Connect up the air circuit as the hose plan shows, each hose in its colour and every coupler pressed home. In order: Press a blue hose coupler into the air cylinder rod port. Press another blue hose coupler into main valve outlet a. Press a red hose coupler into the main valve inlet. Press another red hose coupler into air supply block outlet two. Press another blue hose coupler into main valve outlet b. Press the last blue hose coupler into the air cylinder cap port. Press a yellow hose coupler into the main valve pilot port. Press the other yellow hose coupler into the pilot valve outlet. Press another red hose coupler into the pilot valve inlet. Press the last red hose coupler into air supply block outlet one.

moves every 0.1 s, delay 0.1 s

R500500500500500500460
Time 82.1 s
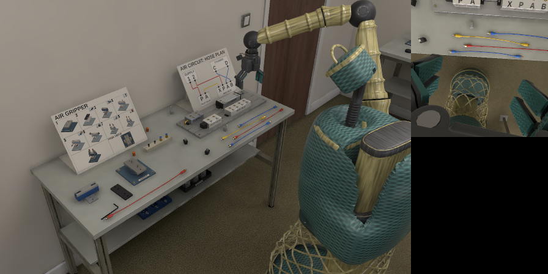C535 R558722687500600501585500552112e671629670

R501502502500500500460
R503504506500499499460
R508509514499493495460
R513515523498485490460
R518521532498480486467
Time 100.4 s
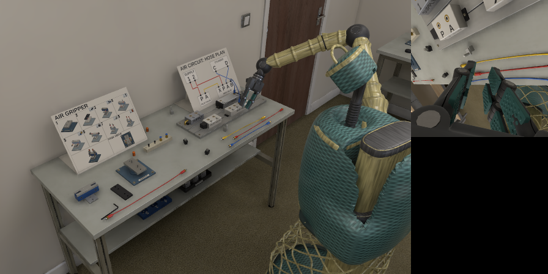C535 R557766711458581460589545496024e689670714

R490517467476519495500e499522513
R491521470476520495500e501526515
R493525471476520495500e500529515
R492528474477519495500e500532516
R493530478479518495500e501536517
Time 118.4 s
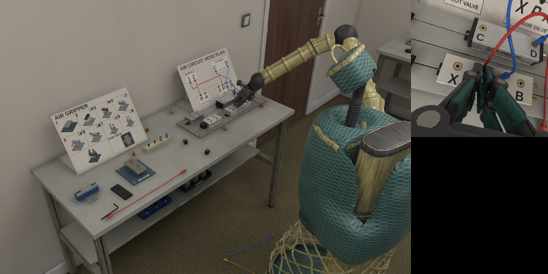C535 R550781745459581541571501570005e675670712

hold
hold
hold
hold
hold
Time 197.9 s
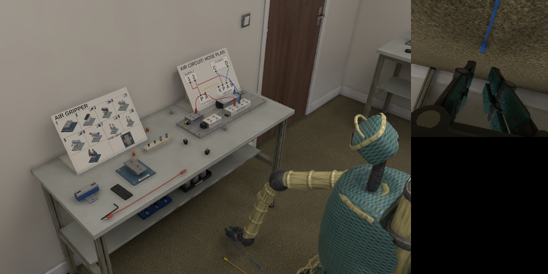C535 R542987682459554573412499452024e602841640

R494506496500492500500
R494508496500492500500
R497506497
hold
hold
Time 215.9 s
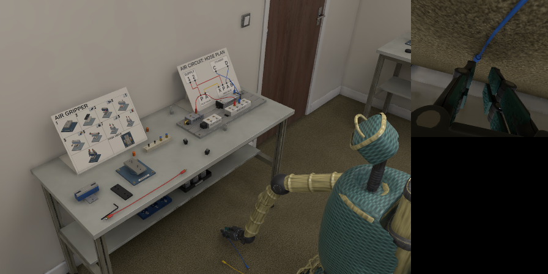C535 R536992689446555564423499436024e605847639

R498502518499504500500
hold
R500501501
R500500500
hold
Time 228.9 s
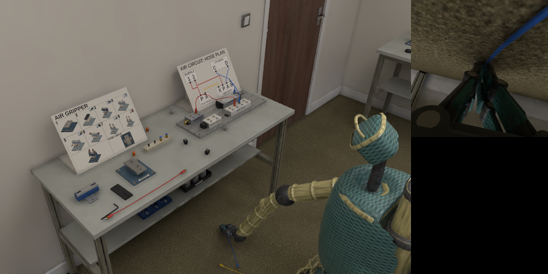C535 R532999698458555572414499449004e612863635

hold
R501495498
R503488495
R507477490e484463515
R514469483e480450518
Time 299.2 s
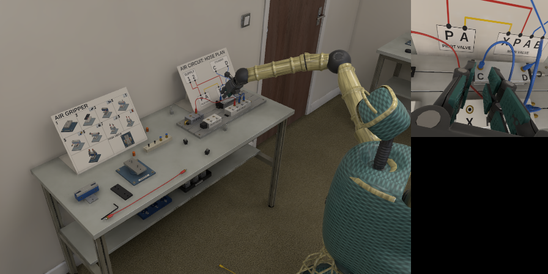C535 R533766748466575556586501551024e666692690

R513461447492497493500e515479488
R515470442491497493500e514482489
R515478439491497493500e513484490
R517485437491497492500e511485491
R517491435491497492500e509487491
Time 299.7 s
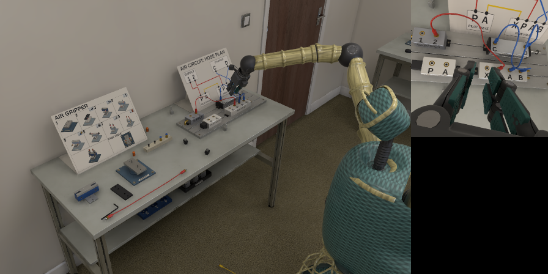C535 R541747719472586543583499555024e675681684

R518497435490497493500e508489492
R519502435490497493540e507491493
R519506435491497493540e504492494
R518509435491497493540e502494495
R518512435490497493540e499495495
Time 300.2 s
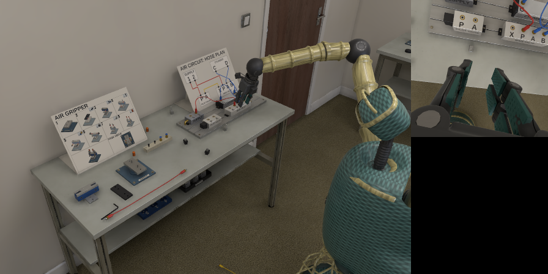C535 R552746685481594528580498560048e680675680

R519515436490497492522e497497496
R519517437490497492500e494498497
R519518437490497492500e492498498
R519519437490496493500e490499498
R519519438489496492500e487501499
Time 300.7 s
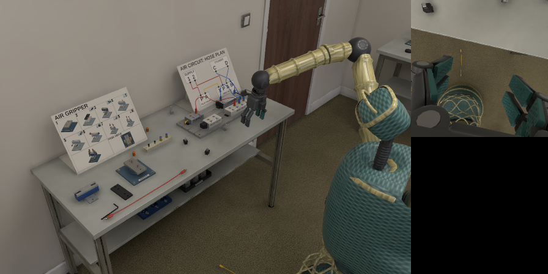C535 R562754651492599512576498565090e679673677

R517517443488496491500e484503500
R514513451489496492500e484505501
R509507468492498494500
R504502485495499497500
hold
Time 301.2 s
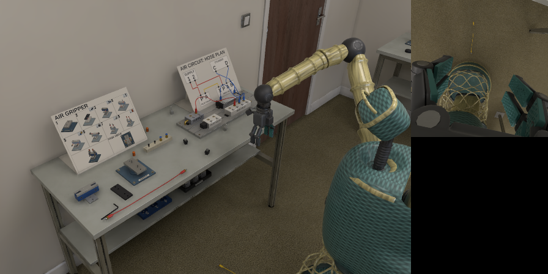C535 R571762625505600496572499570090e672673676

hold
hold
hold
R500506499500499499500
R500515498501497499500
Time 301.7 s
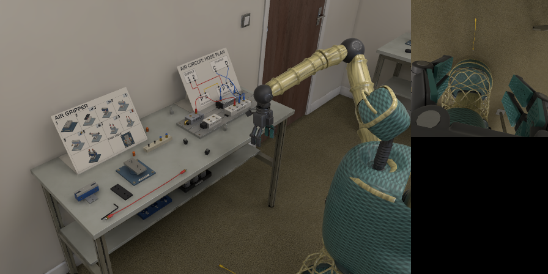C535 R571762624506600494571500570090e672674677

R499526496504489497500e479503498
R499534494507482494500e466504495
R498543493509477492500e456505491
R497549493509475492500e451507488
R496553493509475493500e448509486
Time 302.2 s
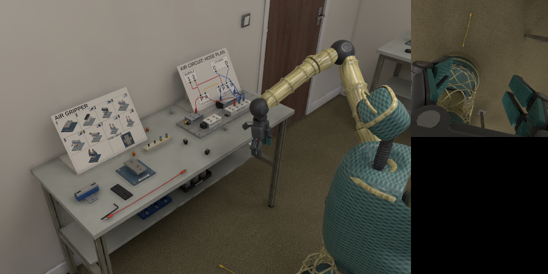C535 R570777622514599505552488585090e658675675

R496554493509475493500e447511484
R495555494510475493500e446514481
R495556494510476493500e445518479
R494557495509477493500e445521477
R494557495508477494500e446523475
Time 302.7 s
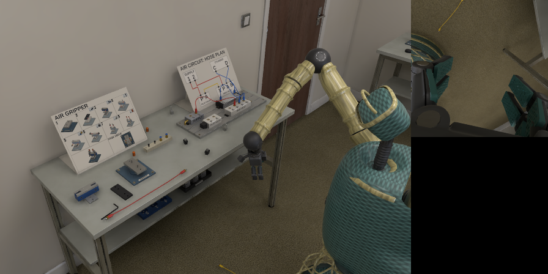C535 R568806619520593531506467594090e629683665

R494557496509477494500e446526473
R493557496509477494500e447531471
R492559496508477494500e449535470
R492559497508477494500e451538468
R492559497508477494500e454540466
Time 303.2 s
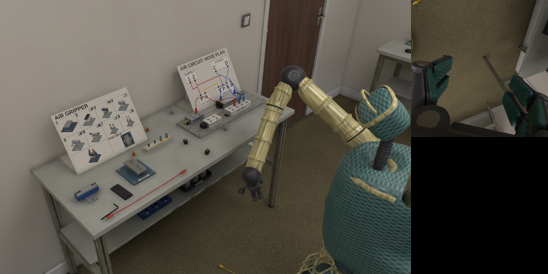C535 R564838616514584553462455581090e600699650

R492559497508477494500e457544465
R492559498508478494500e461547465
R491559499508478494500e464549464
R491560500508477494500e468551464
R490559500508477495500e472553464
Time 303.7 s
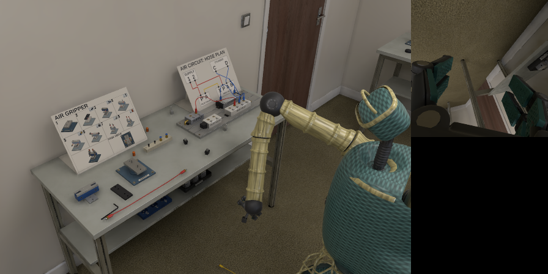C535 R559870615499573568428453550090e577723631

R490559500508478495500e476555464
R490559500508478494500e482559471
R490558500508478494500e493566499
R490558502507478494460
R490558504507478494460e511577528
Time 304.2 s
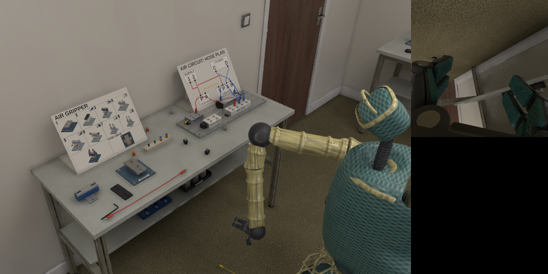C535 R554902615478564574410458509090e567755618

R488559501508477494460e517579534
R490561507508478495460e515570515
R488559504508477495476e508556489
R488558504508477494500e506550479
R488559505508477494500e507548476
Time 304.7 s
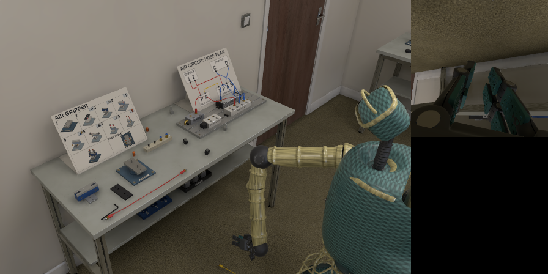C535 R548935617456557570410472466023e572792622

R487559506508477494500e510548478
R486558506508477493500e513546479
R486557507508477493500e517547482
R486556508507477493500e521548486
R485554509506481494500e524547490
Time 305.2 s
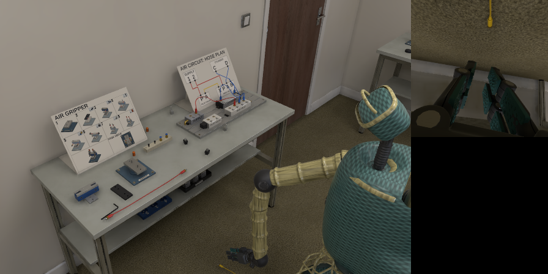C535 R540967619436553555431491429024e578818610

R485549509504487496500
R489537509502493498500e522536489
R493523507e515523491
R496510505
hold
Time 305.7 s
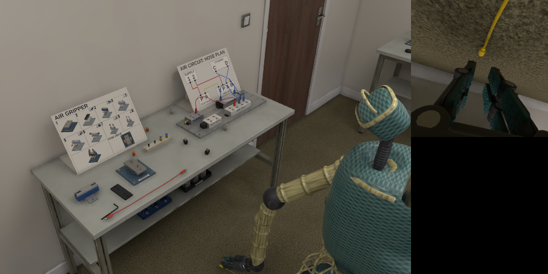C535 R534989622429554545447501415024e590840604

R499499503
hold
R499500501
hold
R499502502
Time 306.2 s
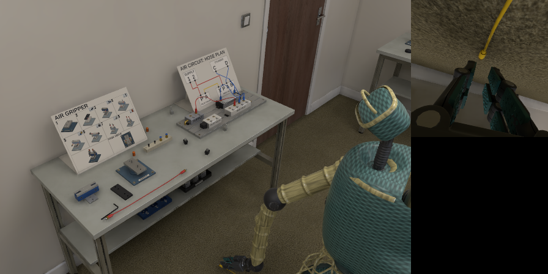C535 R533990623429554545447500415024e591841604

R496507505
R494511506499500500493
R495514505
R497514504
R499513501
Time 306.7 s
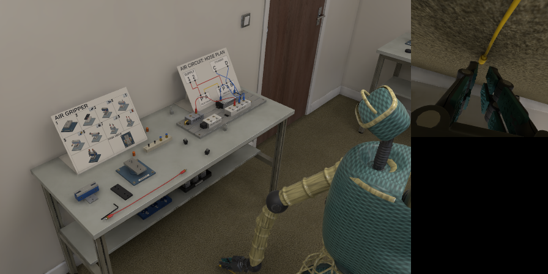C535 R531995626429554545447500415017e595846604

R499508500
R500504499
R500501500
hold
R500500500500500500483
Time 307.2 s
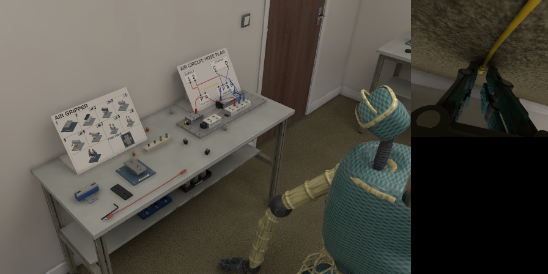C535 R531999626429554545447500415017e599851602

R500500500
hold
hold
hold
hold
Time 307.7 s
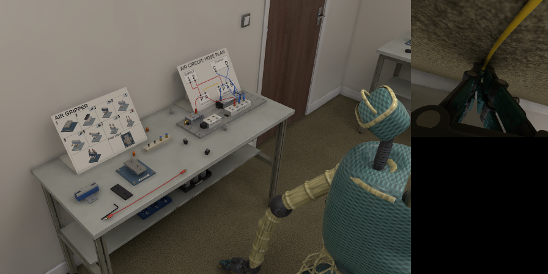C535 R531999626429554545447500415005e599851602

hold
hold
hold
hold
hold
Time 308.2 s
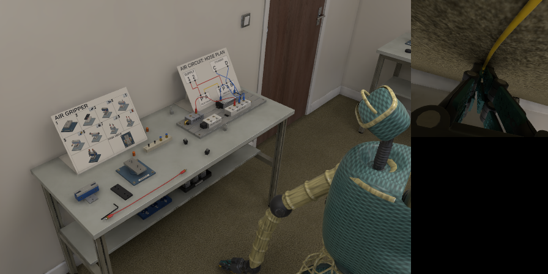C535 R531999626429554545447500415005e599851602

R502494499
R504486497
R506473495
R509462493e467457507
R512449491e463446508
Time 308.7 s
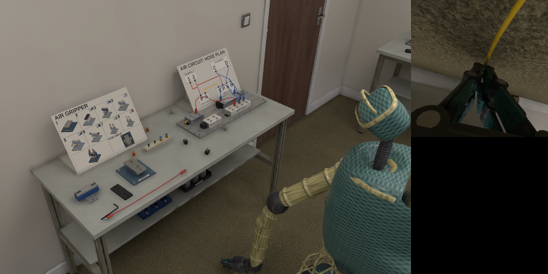C535 R533993625429555544447499415005e592843603

R513441490e463440505
R513437490500502501500e470440516
R513436491498504502500e477443523
R511436492495507504500e481444521
R510436493492510506500e485445518
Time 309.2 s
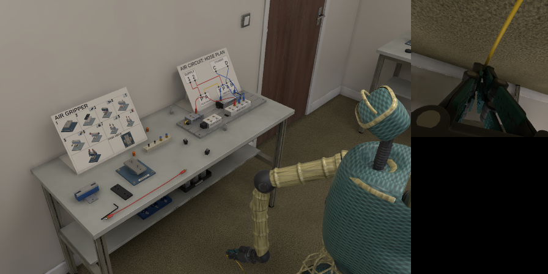C535 R541962619430555545444497417005e575812611

R509437494490512508500e489447520
R508438496490513509500e493449522
R508439497489514509500e497451525
R507439498488515509500e501451528
R506441500487515509500e505452531
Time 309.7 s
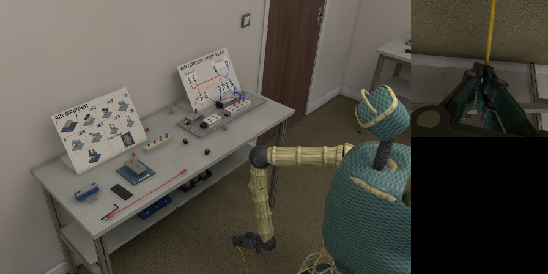C535 R546928615433555550430475433005e570783622

R505442501487516510500e507453529
R505442501487517510500e507453524
R505443501487517510500
R505445502486517510500
R505446504486517510500e522461536
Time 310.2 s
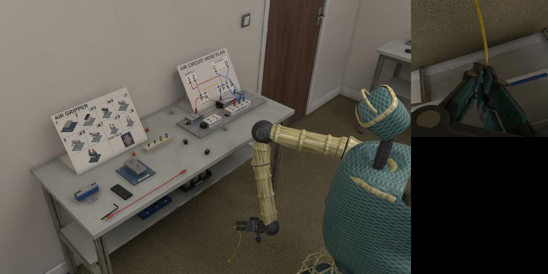C535 R550897615439557555421449465005e573758637

R505446505486517511500e526462539
R505446504486517511500e529465539
R505446505485518511500e532467537
R505447506485518511500e535468537
R504448506485518510500e537470535
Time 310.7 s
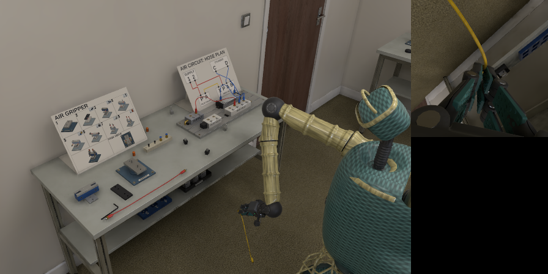C535 R553868617446562557428431507005e587738657

R504448506485518510500e539473534
R505448507486518511500e541475534
R505449508486518511500e543476532
R505449508485518510500e545477530
R505448508485517510500e547479528
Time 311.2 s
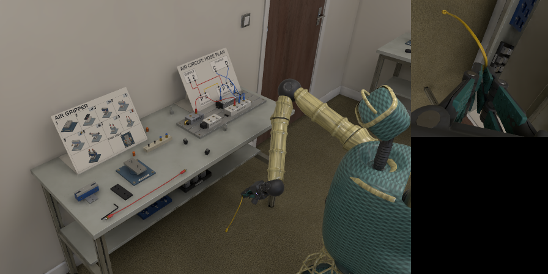C535 R556840620452568555451427547005e609723675

R506448510486517511500e548480526
R506449511486518510500e549483525
R506449512485518510500
R507448513485517510500
R508448514486517510500e553487518
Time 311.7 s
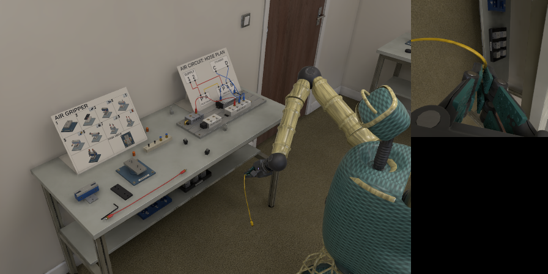C535 R560813625456574550484439577005e635713689

R508448516486517510500e553492517
R508448518486517510500e554493515
R509447520487516509500e554494512
R510447522487516509500e554497510
R510448524487516509500e553499509
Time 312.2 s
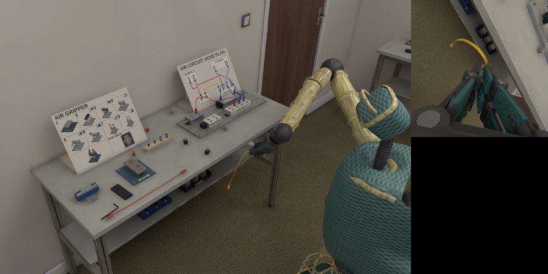C535 R565784634456579543519462590005e664707698

R512448527488515509500e552501507
R513448529489514508500e550503505
R513448531489513507500e548505504
R514448533490512507500e545507502
R515449536492510506500e542508501
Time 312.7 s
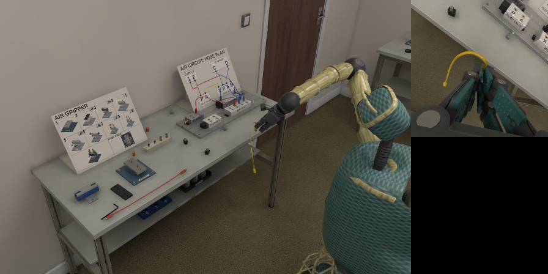C535 R571756649454581536547488587005e692709702

R517451538494508505500e538508500
R517453540496505503500e533508499
R517455541e527508499
R516461538
R513468532
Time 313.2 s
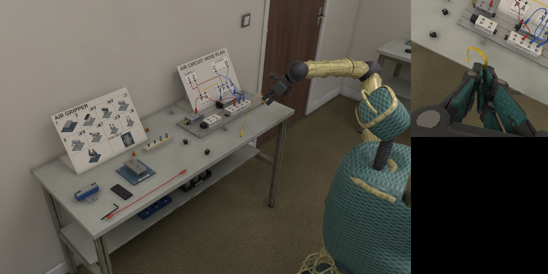C535 R581730670452582532558501582005e712713702

R508478521
R505487512
R502494505
hold
R499500500
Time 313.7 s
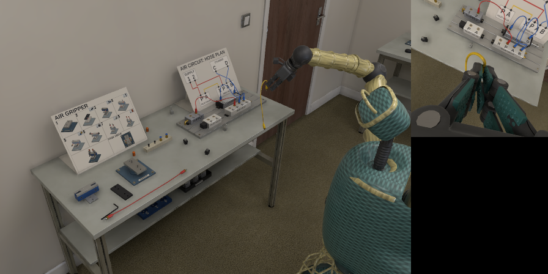C535 R585719681452581533558501582005e718714701

hold
hold
R500500499
hold
hold
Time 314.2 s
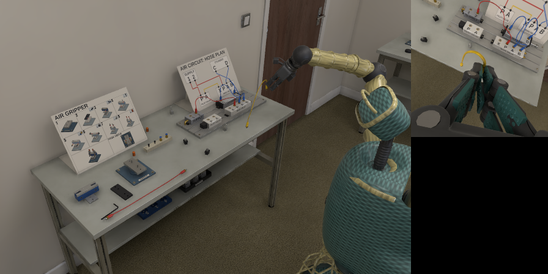C535 R585720681452581533558501581005e718714701

hold
hold
hold
hold
hold
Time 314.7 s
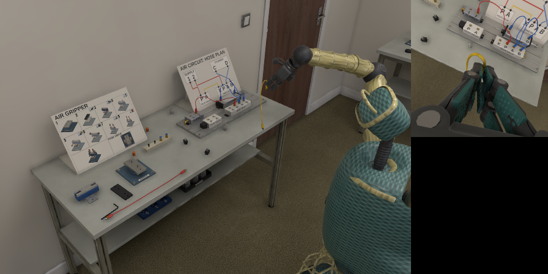C535 R585720681452581533558501581005e717714702

hold
hold
hold
hold
hold
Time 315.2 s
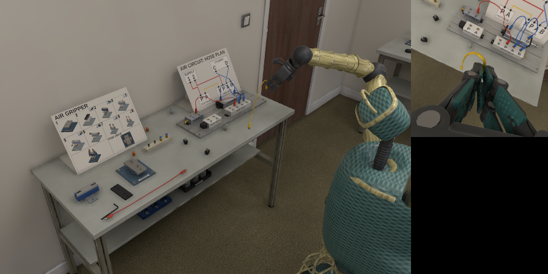C535 R585720681452581533558501581005e717714702

hold
hold
hold
hold
hold
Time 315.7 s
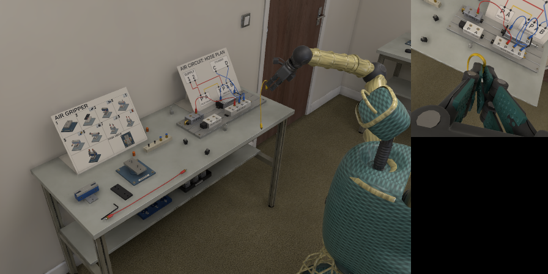C535 R585720681452581533558501581005e717714702

hold
hold
hold
hold
hold
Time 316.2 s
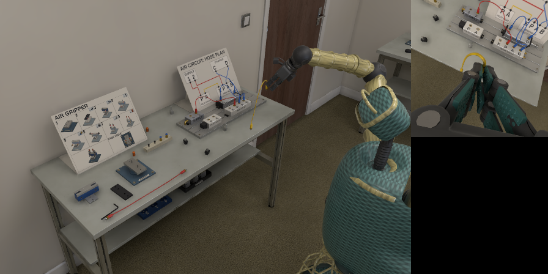C535 R585720681452581533558501581005e717714702

hold
hold
hold
hold
hold
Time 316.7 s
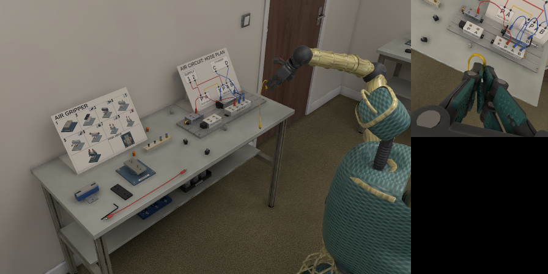C535 R585720681452581533558501581005e717714702

hold
hold
hold
hold
hold
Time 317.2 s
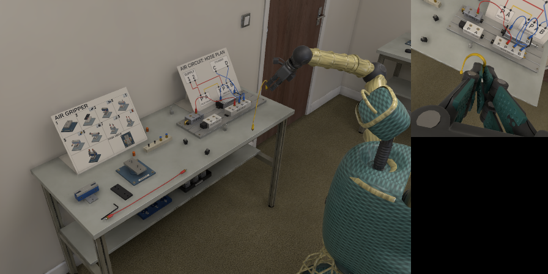C535 R585720681452581533558501581005e717714702

hold
hold
hold
hold
hold
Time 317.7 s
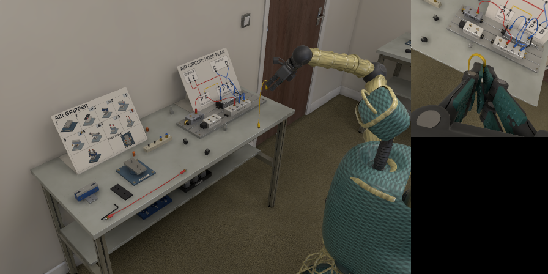C535 R585720681452581533558501581005e717714702

hold
hold
hold
hold
hold
